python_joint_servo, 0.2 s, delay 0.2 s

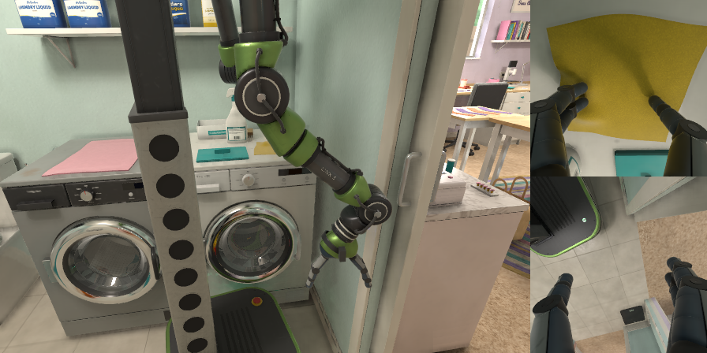R joints 21 -6 57 0 -86 0, 254 -287 731, 7 -3 -100, 94 -34 8, 126, tips 0 -75 146, 12 74 147, -12 74 147. L joints 45 11 65 18 -110 28, 364 462 875, 1 2 -100, -31 -95 -2, 85, tips 0 52 146, 12 -51 147, -12 -51 147. Torso joints 838. Base. Camera -101 -761 1282, 29 87 -41, 95 -33 -2
right.servo_j([0.360, -0.105, 0.989, -0.009, -1.505, -0.007])
right.gripper.move(0.126)
right.move_thumb(0.000, -0.075, 0.146)
right.move_index(0.012, 0.074, 0.147)
right.move_middle(-0.012, 0.074, 0.147)
left.servo_j([0.787, 0.190, 1.131, 0.309, -1.929, 0.488])
left.gripper.move(0.085)
left.move_thumb(0.000, 0.052, 0.146)
left.move_index(0.012, -0.051, 0.147)
left.move_middle(-0.012, -0.051, 0.147)
torso.move(0.838)
base.move(0.000, 0.000, 0.000)

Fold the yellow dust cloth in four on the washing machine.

left.servo_j([0.789, 0.203, 1.097, 0.310, -1.915, 0.480])
